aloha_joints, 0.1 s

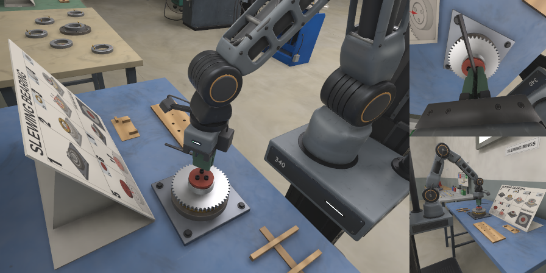R joints 12 13 122 -1 44 47, 426 -76 115, 1 -1 -100, -85 -53 0, 5. Torso joints 505. Base. Camera 652 214 482, -47 -61 -63, -83 55 8
[0.201, 0.233, 2.122, -0.012, 0.775, 0.819, 0.05, 0.505, 0.000, 0.000, 0.000]

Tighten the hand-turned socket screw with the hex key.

[0.205, 0.233, 2.121, -0.004, 0.773, 0.422, 0.00, 0.505, 0.000, 0.000, 0.000]
